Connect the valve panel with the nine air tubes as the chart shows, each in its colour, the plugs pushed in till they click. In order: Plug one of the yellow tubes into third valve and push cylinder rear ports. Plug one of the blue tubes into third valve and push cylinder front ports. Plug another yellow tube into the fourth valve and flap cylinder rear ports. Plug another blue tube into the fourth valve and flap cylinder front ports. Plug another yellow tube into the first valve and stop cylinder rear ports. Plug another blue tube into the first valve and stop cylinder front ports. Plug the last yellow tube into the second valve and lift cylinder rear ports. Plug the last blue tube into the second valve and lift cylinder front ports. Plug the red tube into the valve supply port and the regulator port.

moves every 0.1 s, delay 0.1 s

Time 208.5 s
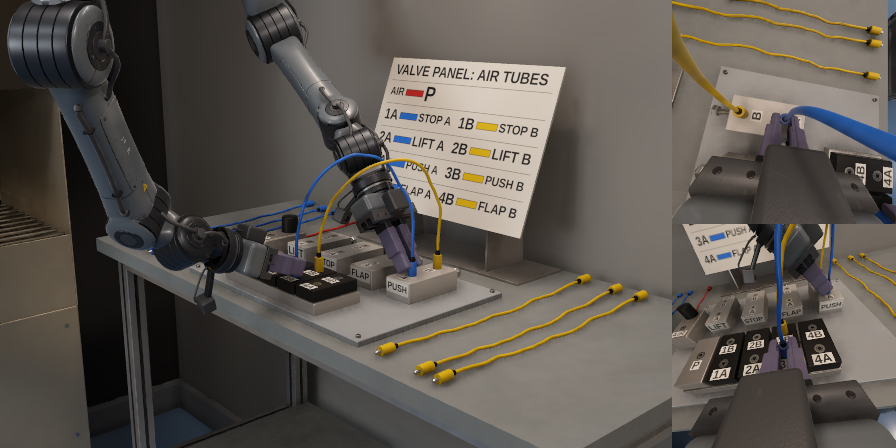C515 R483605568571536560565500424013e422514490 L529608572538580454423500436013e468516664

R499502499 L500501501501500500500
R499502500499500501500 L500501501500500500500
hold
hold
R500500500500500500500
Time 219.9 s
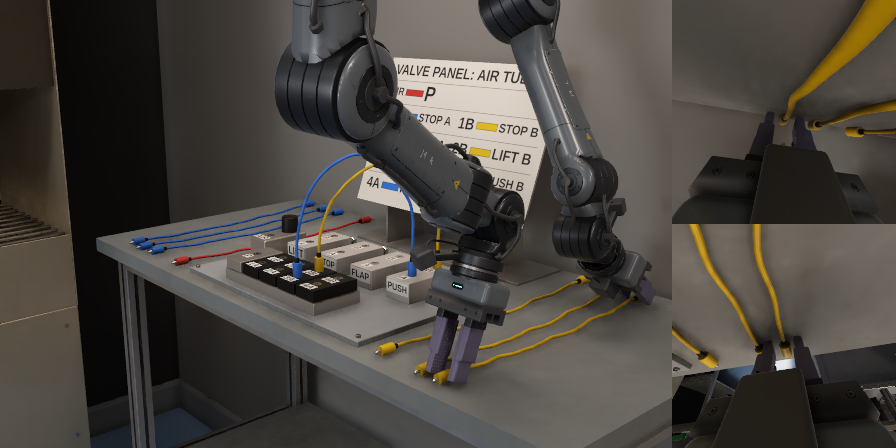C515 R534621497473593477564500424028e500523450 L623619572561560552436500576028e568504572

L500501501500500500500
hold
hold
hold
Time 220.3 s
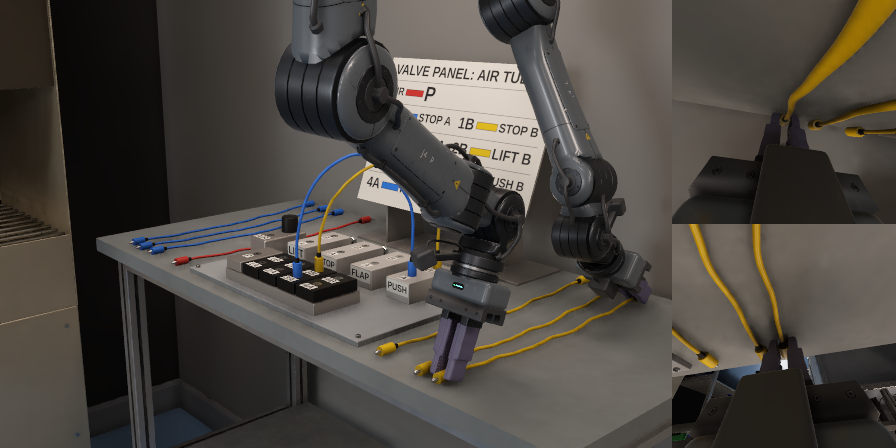C515 R534621497473593477564500424014e500523450 L623619572561560551436500577014e568504572

hold
hold
R499493499503500497500 L498493499497500504500
R498484498506500493500 L495485496493499508500
R497477497508500490500 L493477493491498511500e519473537
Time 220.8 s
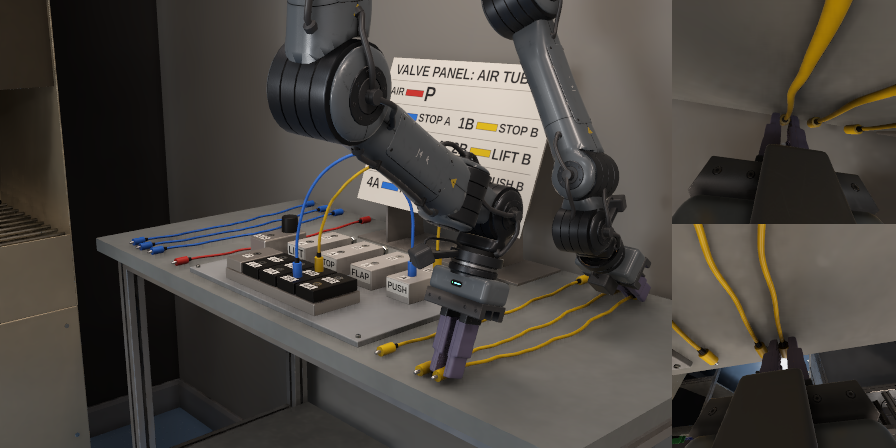C515 R534619497476595480564500424013e499523448 L622617571559564549436500577013e570502575

R496474496509499488500 L489474490489497513500e514473538
R496475496510499489500 L488474488488496514500
R495478497509499490500 L487477487488494513500
R495481497508499491500 L486480486488493513500
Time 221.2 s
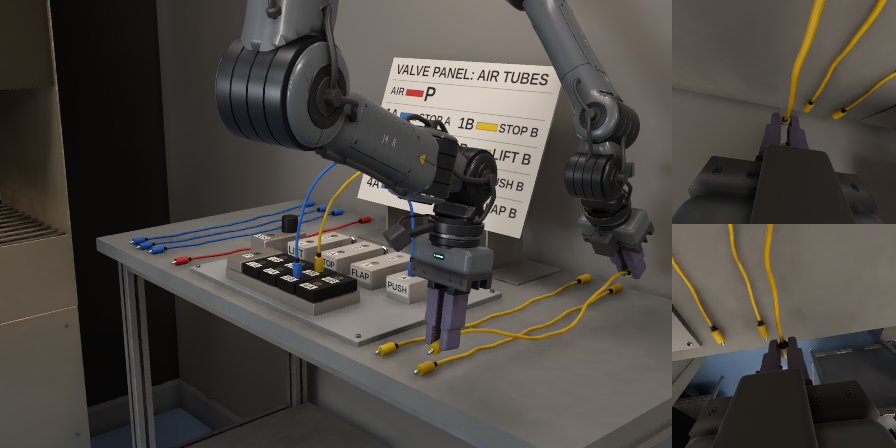C515 R533608495492599493565500424013e489522432 L617607567543581540432500573013e575492591

R495482496507499491500 L485482485487493512500
R495483496507499492500 L485483486487492512500
R495484496507499493500 L484483487487492512500
R495484496507499493500 L484483486487492511500
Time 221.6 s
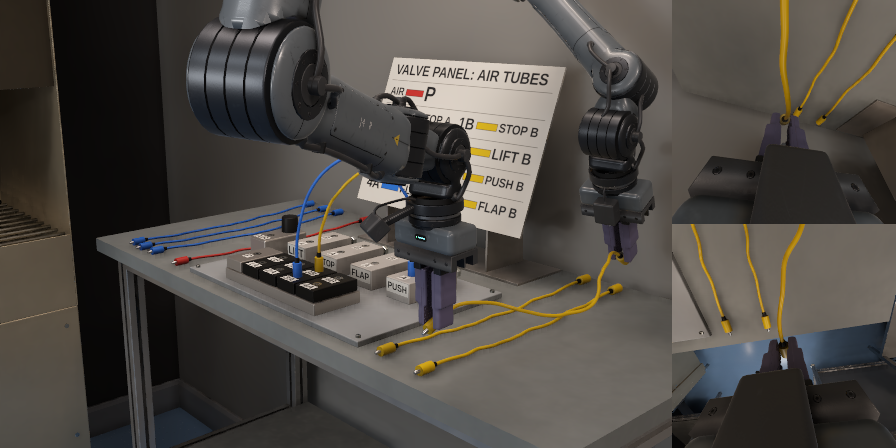C515 R530600493504600504566500425013e485518418 L610599561523594527424500565013e574488600

R495485496507499492500 L485484486487492511500
R495485496507498492500 L485484486486492510500
R496484496507498492500 L484483486486492510500
R496484497507499492500 L483482486486491509500
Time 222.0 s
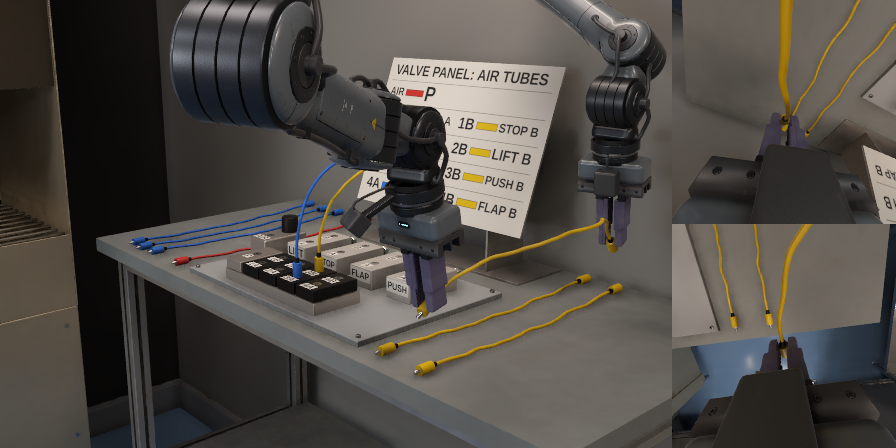C515 R528593492516598515568500427013e484514407 L604591555506599508417501555013e571485606

R497484497507499492500 L483480485486491509500
R498483499508498491500 L482477484486491508500e492490518
R499481500509498491500 L483472482486490507500
R500480500510498491500 L482466480486489506500
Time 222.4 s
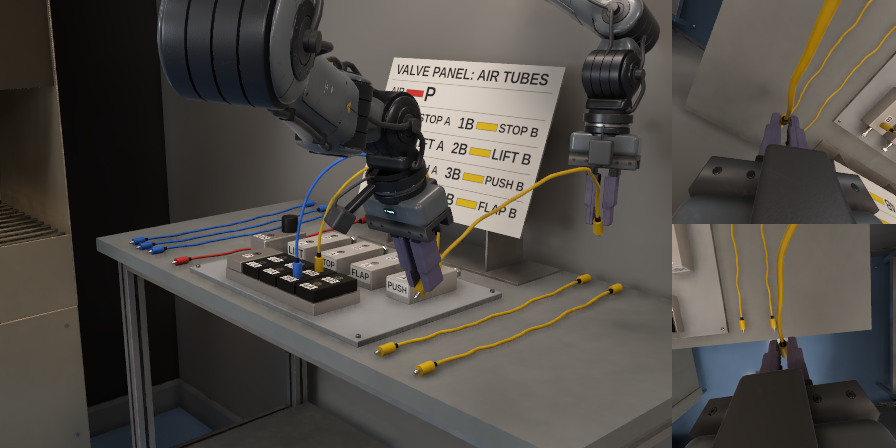C515 R527586491527592526570500428013e484508398 L596582548494599487410500543013e568482614

R502480501510498490500 L480462479486488506500
R503479503510498489500 L479460478486488505500
R504478504511498489500 L479459478486488504500
R504479503511498489500 L479458477486488503500
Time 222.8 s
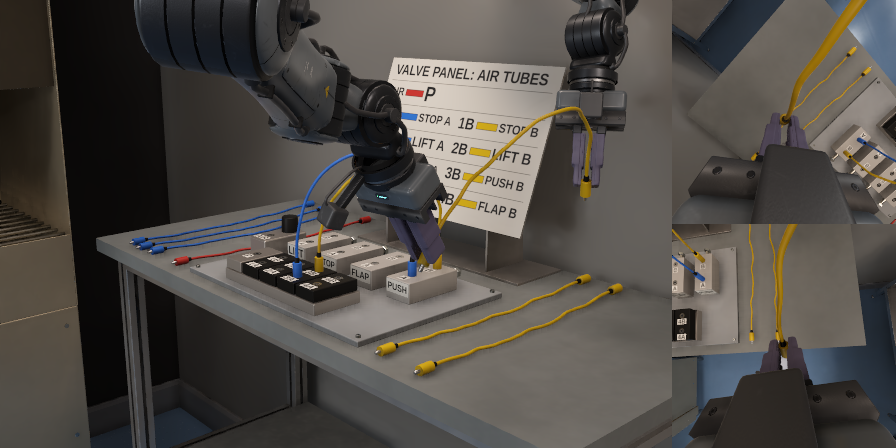C515 R528576492540582541572500431013e482503390 L587565538491594466403501526013e562478623

R503479503511498490500 L480459477487488503500
R502483502509499492500 L483467482489491502500
R502488501506499494500 L488477487492494501500
R502494501 L494488493495496501500
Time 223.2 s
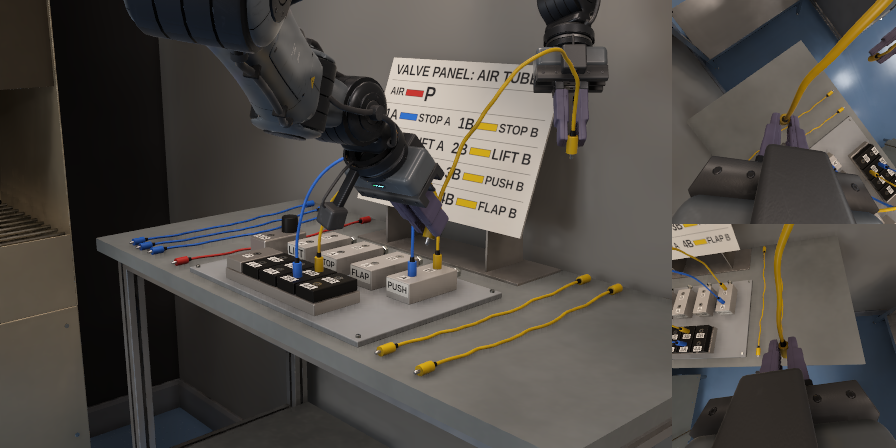C515 R529568493549569553574500432013e482498385 L579549530495586449401500510013e554473631

R501498500501500499500 L499496498
hold
hold
hold
B499501500
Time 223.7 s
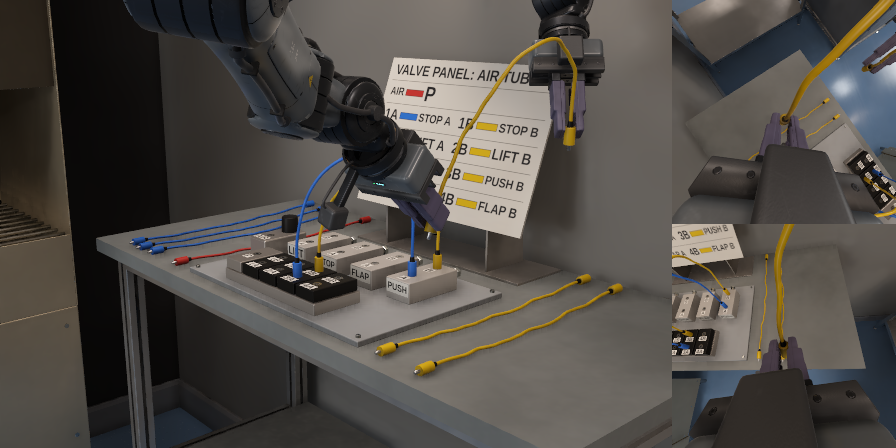C515 R529567493550567554574500433013e482497384 L578547529496584446400500508013e552472632

B496504500
B490510501
B482518502
B475526503
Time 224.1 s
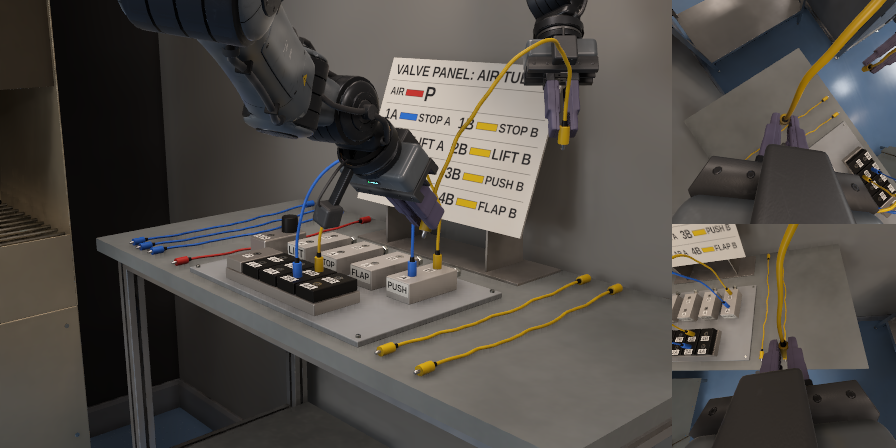C515 R527567496550567555574500433013e480497386 L576547532496584446400500508013e551472635

B469532504
B464537504
B460541504
B456544505
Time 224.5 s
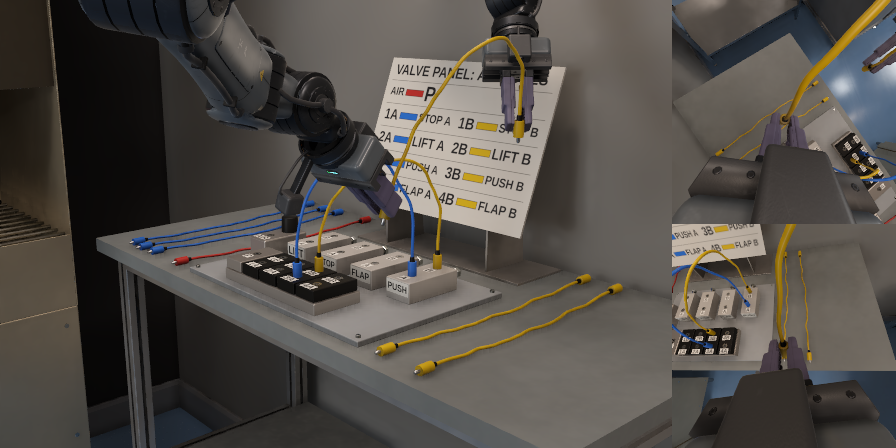C515 R514567512549567555575500434013e470497400 L563547549496584446400500507013e538472650

B454546506
B453548506
B454547505
L500500500 B455546505
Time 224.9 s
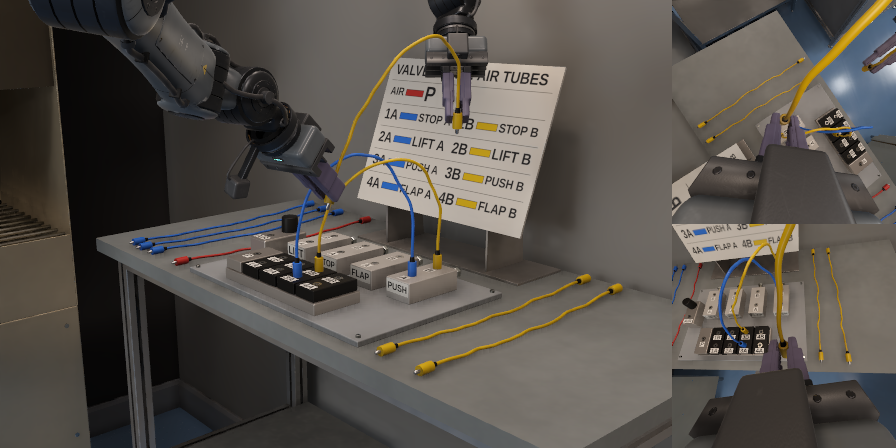C515 R496567535548567556576500435013e453497422 L543547572497584446400500505013e517472672

B458543505
B462539504
B466534503
B472528503
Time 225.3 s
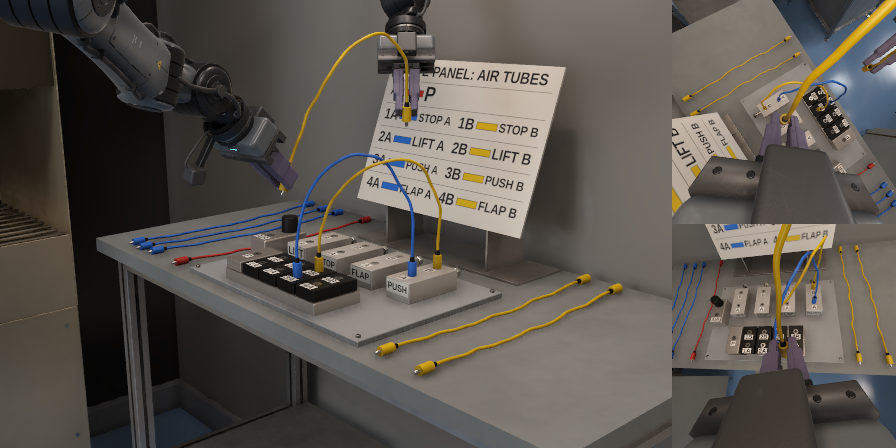C515 R479567555547567557577500436013e438497442 L526547593498584446400500504013e498472694

B478522503
B485515502
B493508501
hold
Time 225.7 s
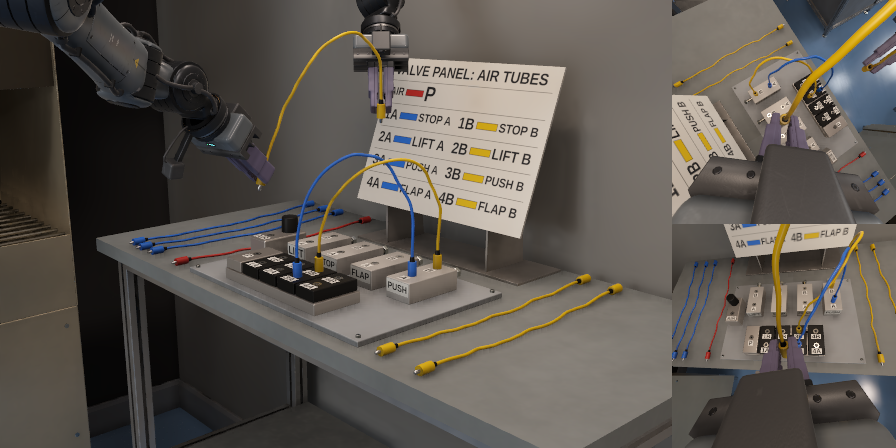C515 R471567565547567557577500436013e429497453 L518547603498584446400500503013e487472705

hold
hold
hold
hold
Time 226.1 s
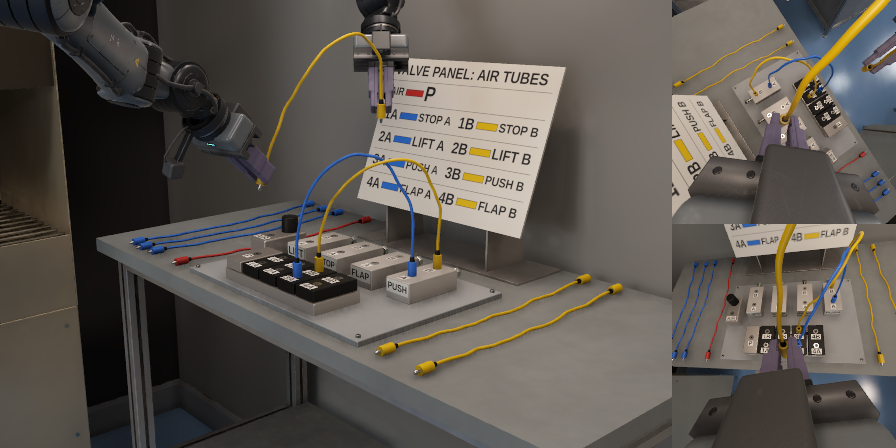C515 R471567564547567557577500436013e429497453 L518547603498584446400500503013e487472705

hold
hold
hold
R501501500 L500501501500499500500
R503505497502501499500 L498506504500496500500
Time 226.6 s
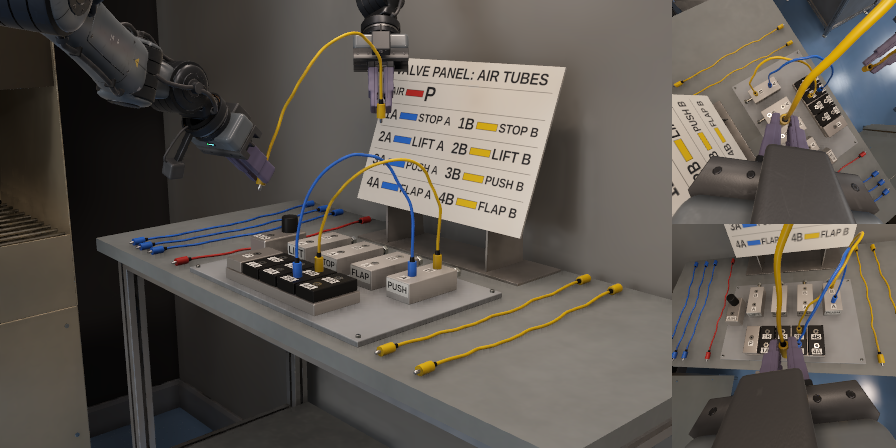C515 R471567565547567557577500436013e429497453 L518547603499584446400500503013e487472705

R506509494504502497500 L495512508499491500500
R509514490505503496500 L493518512498486500500
R511517489506504495500 L492522514498484500500
R512519489506504494500 L494527513498483499500
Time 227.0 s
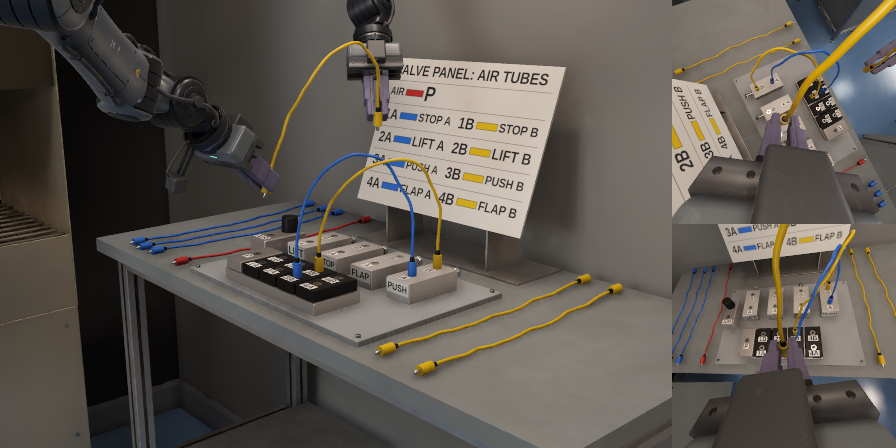C515 R474571562551563559575500434013e430496453 L516552606505584445400500490013e481471708

R512520488506505494500 L496531511498482499500
R514521487506505493500 L499538508498482499500
R514521488507505493500 L502545503498483499500
R515520491506504494500 L505549498499483499500
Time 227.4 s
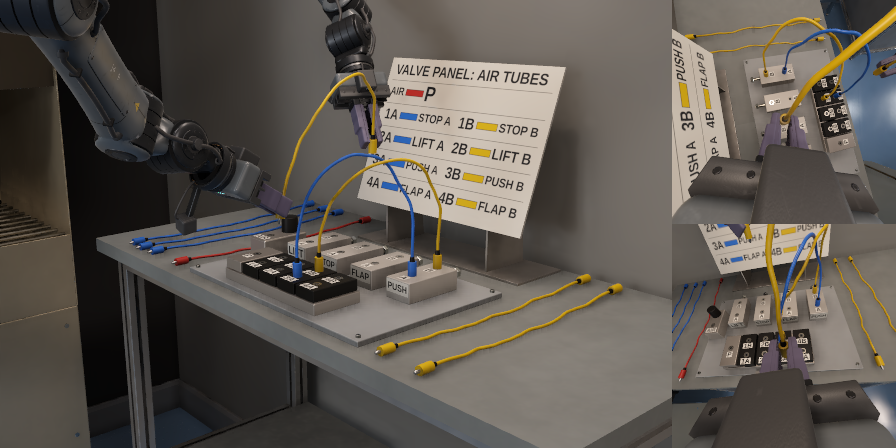C515 R479580557561552560571500429013e429499455 L515566611520582446406500465013e473474710

R516519496505504494500 L508549495499484499500
R520517505505504495500 L512547488499486499500
R521515514504503496500 L515542483499488499500e502537471
R520511514503502497500 L514533483499490499500e504529474
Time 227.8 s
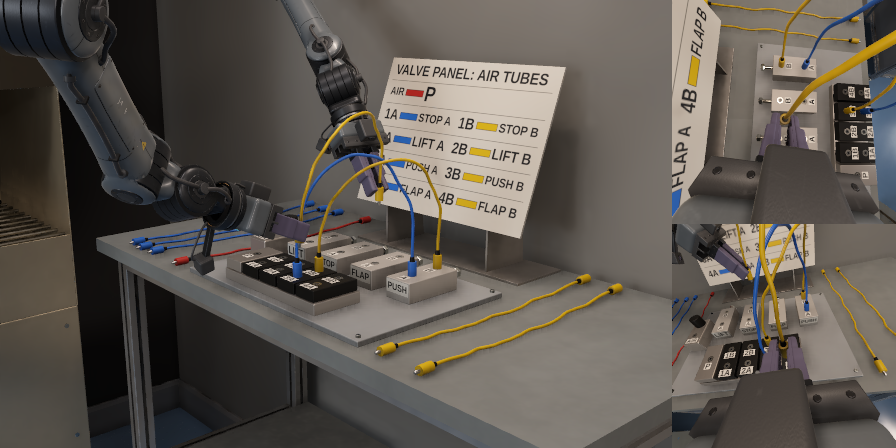C515 R487588556569540561566500425013e430505462 L518587608533581451417499444013e470488701

R515508511502501498500 L512522487500494499500
R507504506 L506511492500497499500
hold
hold
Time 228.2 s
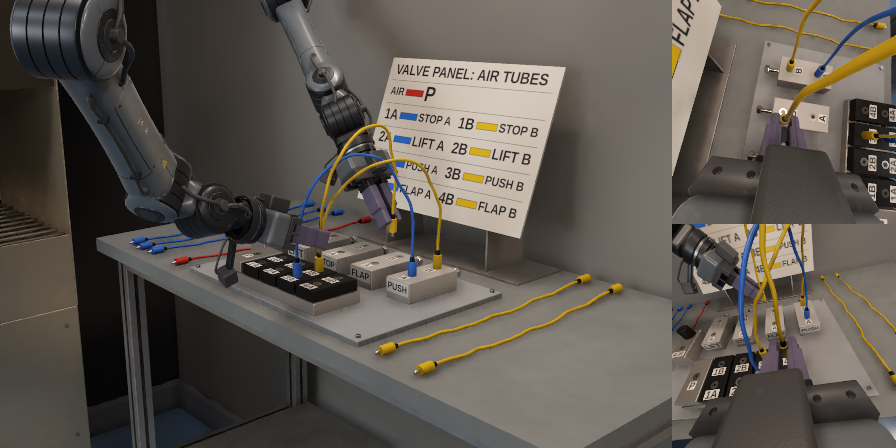C515 R493592560571536560565500424013e431510469 L523597603539580454423500436013e471498693

L500500500
hold
hold
R506507505 L503504497
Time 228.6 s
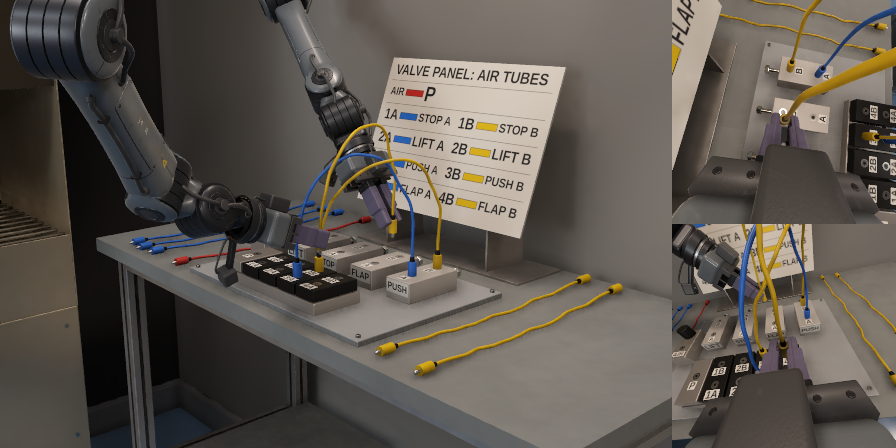C515 R493592560571536560565500424013e431510469 L523597603539580454424500435013e471498693

R512514510 L506508494501500501500
R515516512 L507510493
R513515510 L506509493
R509513507499500500500 L503508495
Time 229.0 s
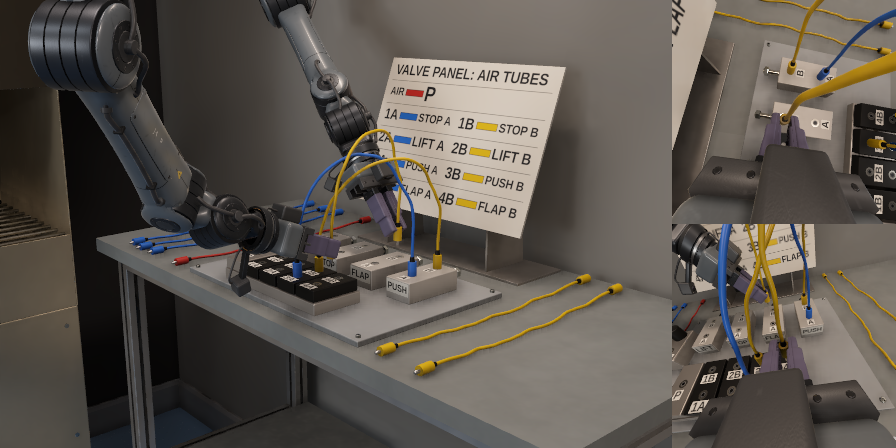C515 R498597564571536560565500424013e434513475 L525601600538580454424500436013e472500690

R505511505 L502507497
R502508502 L501506499
R500507501 L500505500
R500508499 L499506500
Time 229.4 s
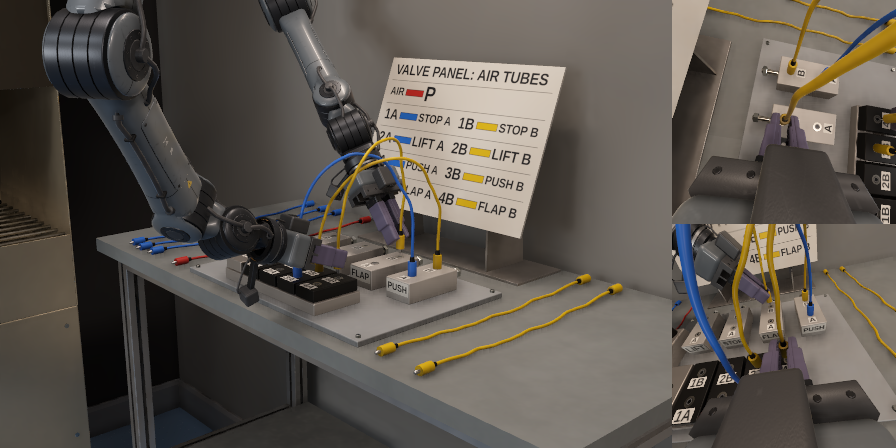C515 R500602566571536560565500424013e435516480 L526604599538580455424500435013e473502687

R499508499 L499507501
L499505501
R499503500
hold
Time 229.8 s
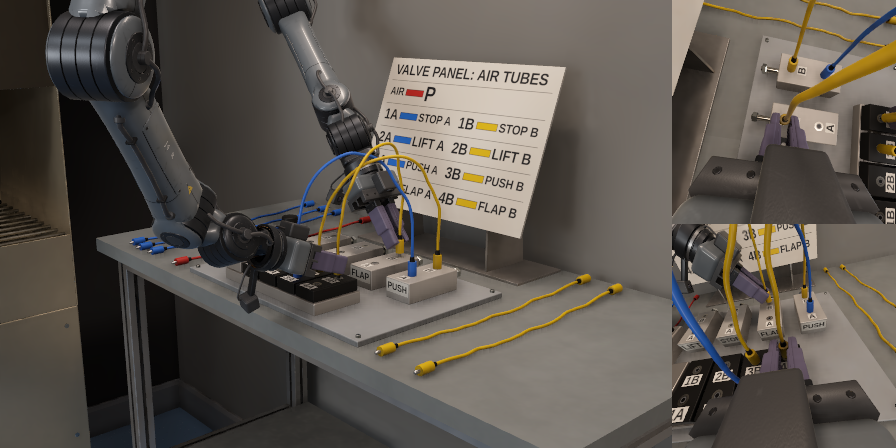C515 R500604566571535560565500424013e435517482 L526606599539580454424500436013e473503686

hold
R498505499499500502500 L498505501501500501500
R497508498498500502500 L498508502502500501500
R497510498 L497509503
R496511497498500502500 L497510503502500501500
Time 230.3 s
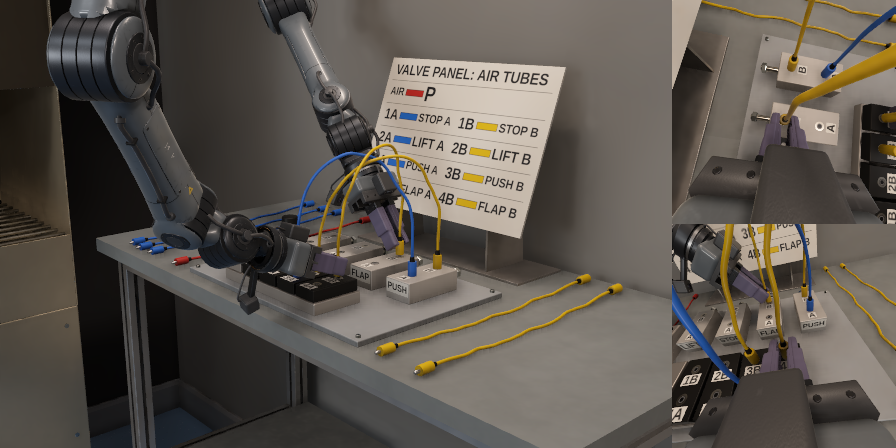C515 R500605566571536560565499424013e435517483 L526606599538580454424500436013e473503685

L497510503
hold
R498504499499500502500 L499503502501500501500
R499502500500500501500 L500501501
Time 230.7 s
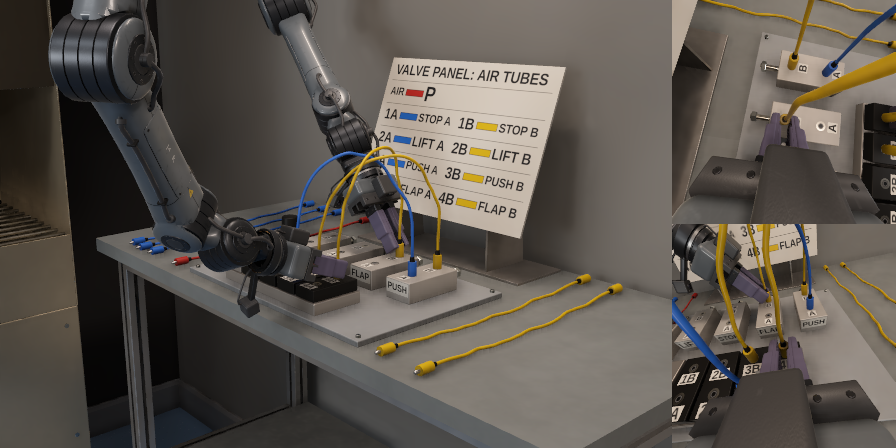C515 R500606566571536560565500424013e435517484 L526607599538580454423500436013e473504685

R499501500 L500501501500500500500
hold
hold
R499501500500500500515 L500501501501500500515
hold
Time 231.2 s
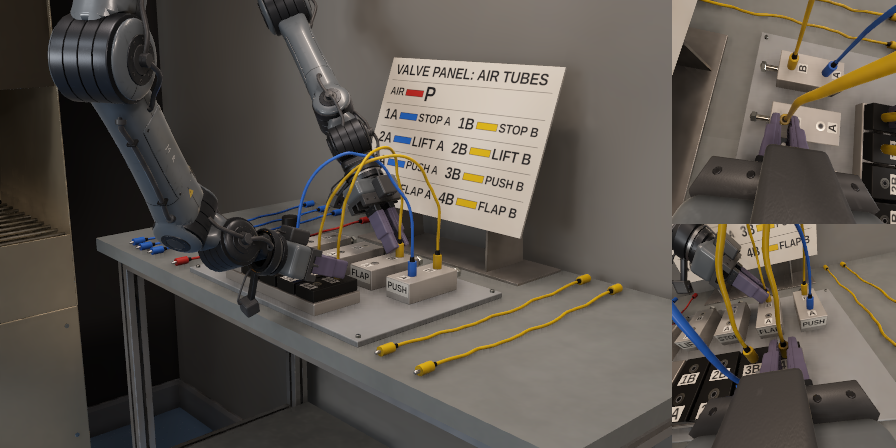C515 R500606566571536560565500424013e436517483 L526607599538580454423500436013e473504685

hold
hold
hold
hold
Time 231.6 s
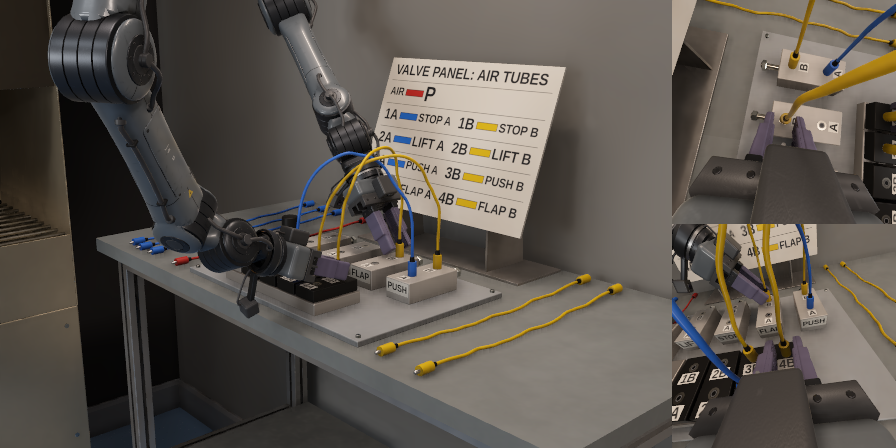C515 R500606566571536560565500424028e435517484 L526608599538580455423500436028e473504685

R499499499 L499498500
R493496494 L495489506
R484491487e494492483 L489480513
R474486479499500501500 L481473519501503501500
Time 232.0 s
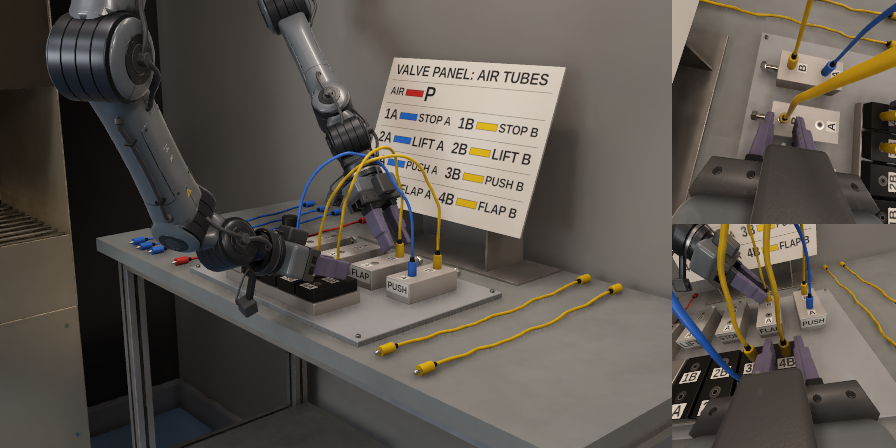C515 R499605565571536560564500424028e435517482 L525605600538580454423500436028e472503687

R468482473498500502500 L476469519503507503500
R466479471496500505500 L475471516505511504500
R469478474494499507500 L475475513507515504500
R477480481493496508500 L476481511507517504500
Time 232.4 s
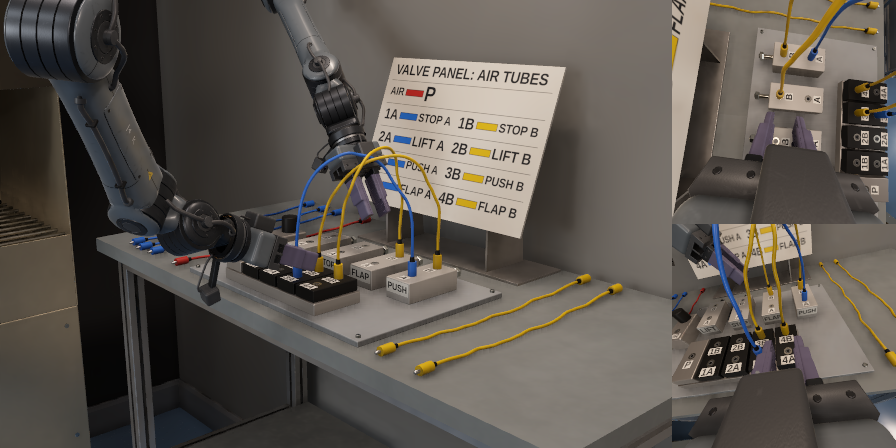C515 R485597554570541559565500424028e429508468 L515593608531584455418500443028e470492699

R484484490493494507500 L476486512507517504500
R489486496493492507500 L477488512506517503500
R490487498493491507500 L476489513506517503500
R492488498493491506500 L477489512507517503500e507486507
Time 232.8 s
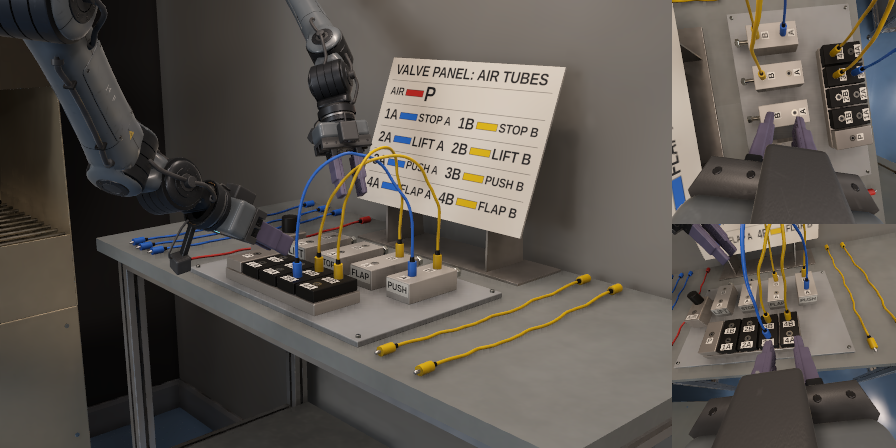C515 R477590549559555559571500429028e429498455 L504586613516589458406500466028e471483705

R492488499493491506500 L477490511507517502500
R493490499494493505500 L482492510505514501500
R495493499496495503500 L486495507504510501500
R497497500498497502500 L493497504
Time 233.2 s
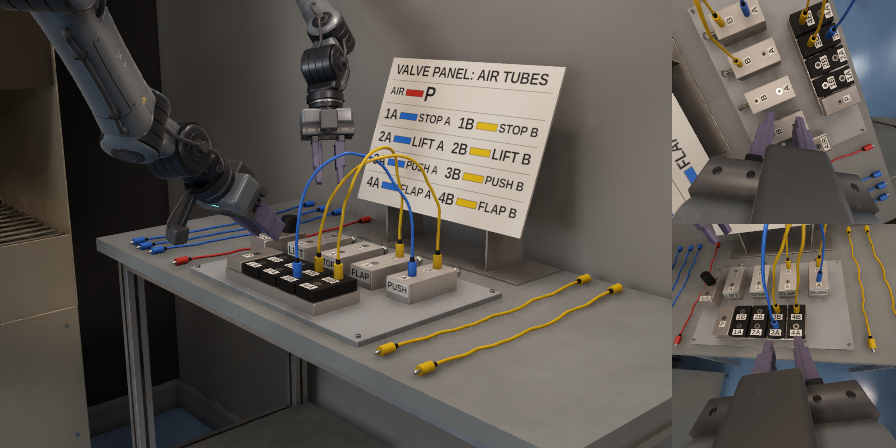C515 R474584548546566559579499439028e433492448 L495581618504593464401500489028e473478707

hold
hold
hold
hold
hold
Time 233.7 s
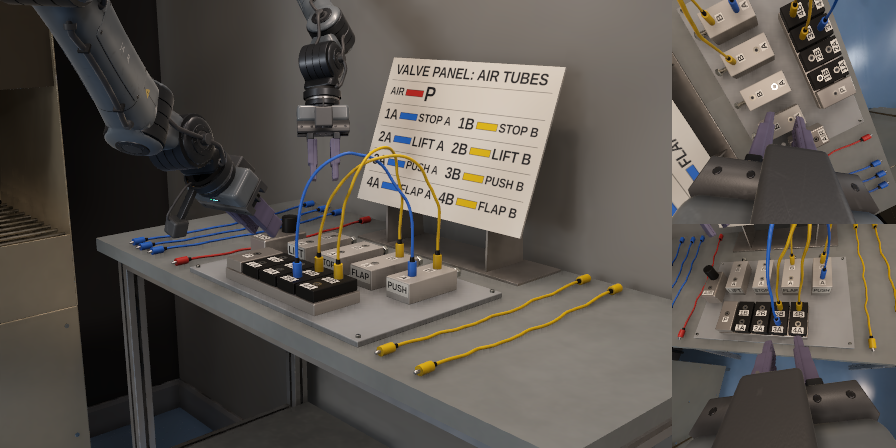C515 R473584548544568559581499441028e434491447 L493580619502594466400500493028e473478707

hold
L501500499
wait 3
L500500500500501500500 B499501500
B494507499
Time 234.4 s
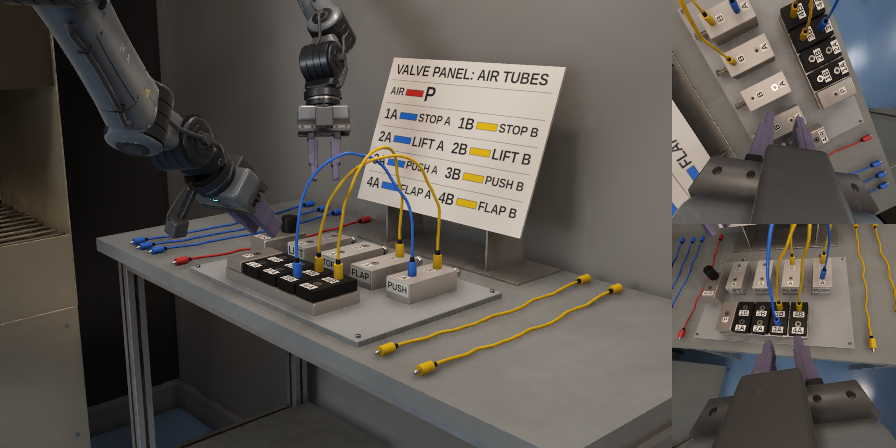C515 R473584548544568559581499441028e434491447 L493580619502594466400500493028e473478707

B486515498
B478524496
B471531495
R499500501 B466536495
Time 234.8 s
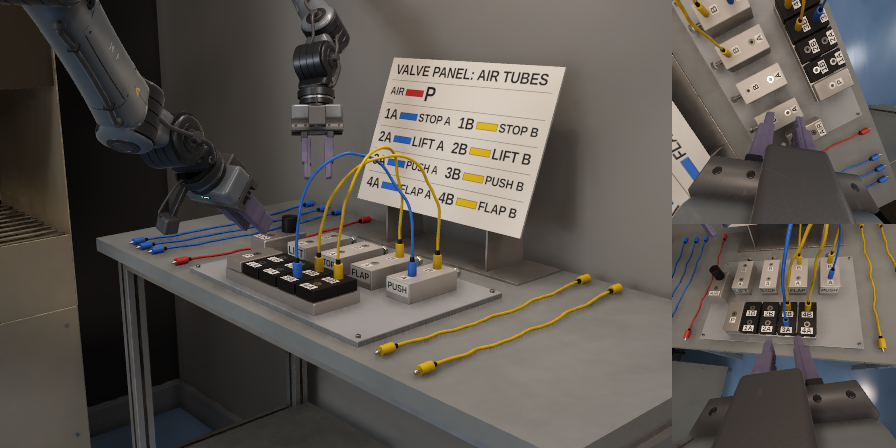C515 R468584553544568559580499440028e428491453 L489580624501594466400500495028e469478713

B462541494
B458545493
B456547493
B455548493
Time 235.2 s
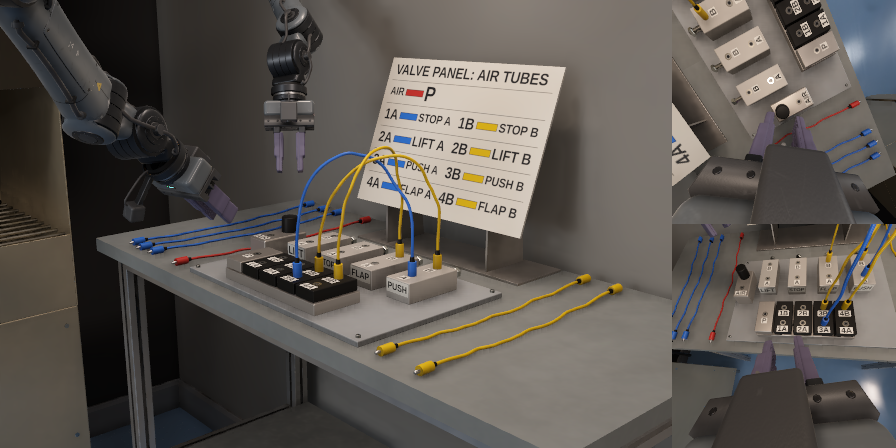C515 R452584572545568558579499439028e410491472 L474580642501594466400500497028e456478731

B455548493
L500500500 B457547493
B460544494
B464539494
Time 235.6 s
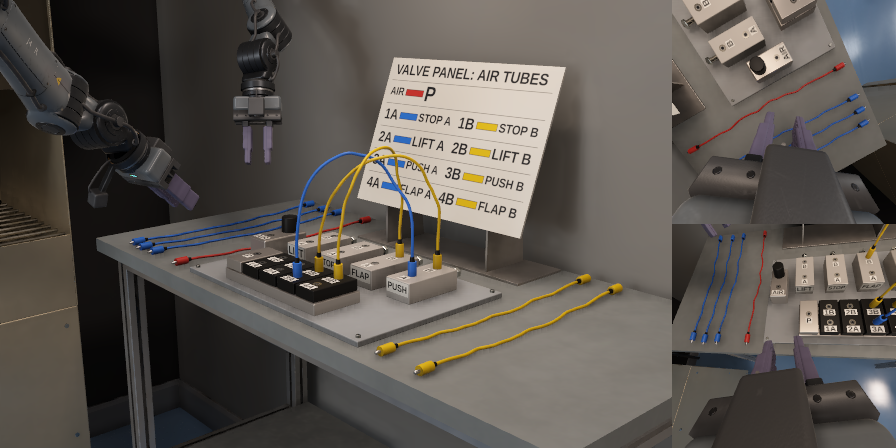C515 R433584594546568557578500437028e390491495 L457580664500594466400499499028e441478753

B469533495
B475527496
B481520497
B489512498
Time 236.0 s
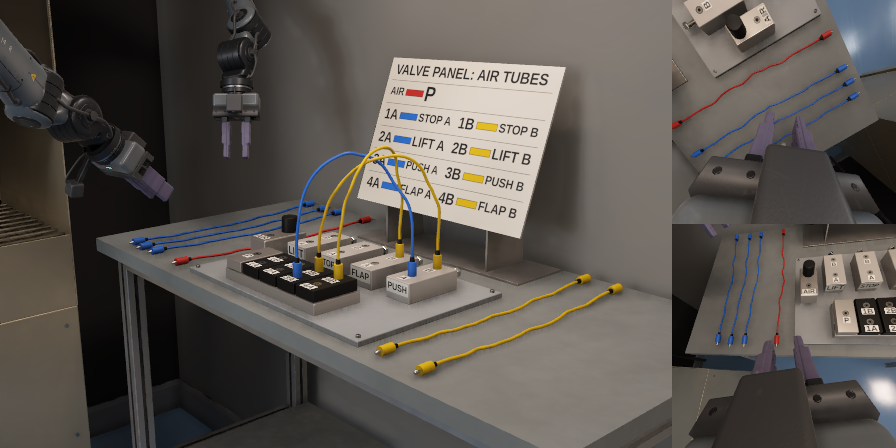C515 R420584610547568556577500436028e375491511 L445580680499594466400500500028e431478769

hold
hold
hold
hold
